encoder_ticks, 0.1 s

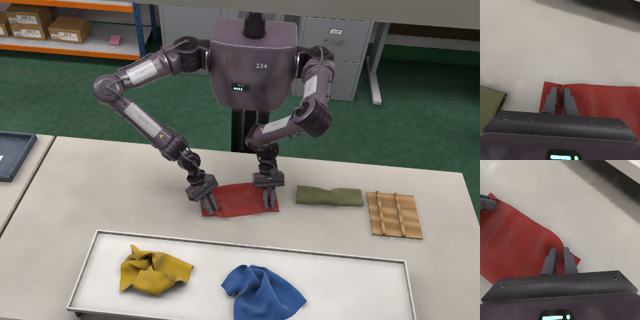R joints 79 56 -122 119 -19 -23 -101, 406 -103 819, 33 43 -84, 80 -61 0, 14. L joints 95 -2 -140 121 -68 -44 49, 358 102 818, 53 12 -84, 22 -98 0, 13. Torso joints 754. Base. Camera 1406 46 2130, -69 -4 -72, -9 100 3
2943,2688,657,3403,1837,1787,899,14,3125,2023,458,3421,1269,1549,2609,13,754,0,0,2048

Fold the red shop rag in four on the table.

2945,2689,658,3400,1835,1793,899,18,3125,2025,455,3423,1272,1546,2607,16,754,0,0,2048
